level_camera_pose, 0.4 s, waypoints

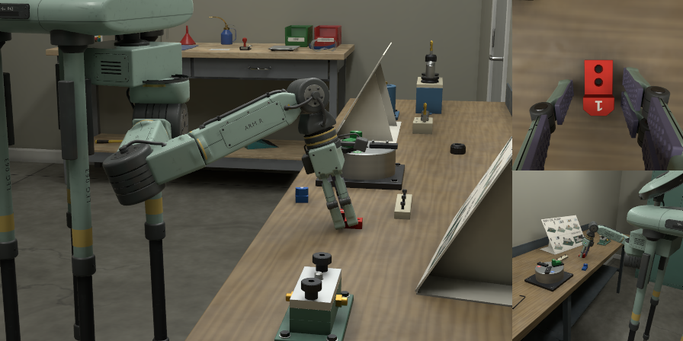R 174 466 1568, 31 95 -5, -17 0 -98, 50. Base. Camera 492, 0 23 97, 100 1 0
R543616642531595495483500402050 B500500500

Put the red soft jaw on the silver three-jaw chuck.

R543616642531595495482500402010
